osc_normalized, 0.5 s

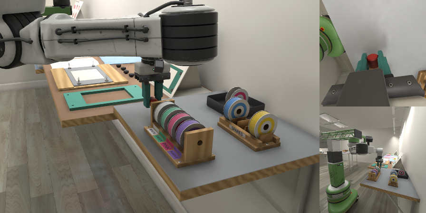R 669 100 52, 0 0 -100, 100 5 0, 26. Camera 381 -721 383, 33 87 -37, 94 -35 1

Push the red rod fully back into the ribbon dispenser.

[0.015, -0.268, 0.006, 0.004, -0.003, 0.001, 0.71]
